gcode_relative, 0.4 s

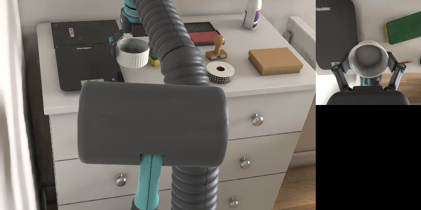R 519 54 948, 17 0 -98, 0 -100 0, 88. Camera -481 292 1569, 75 -24 -61, -25 -97 8

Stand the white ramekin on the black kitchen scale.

G91 G1 X17.4 Y37.5 Z1.7 A0.0 B0.0 C0.0 S78.4
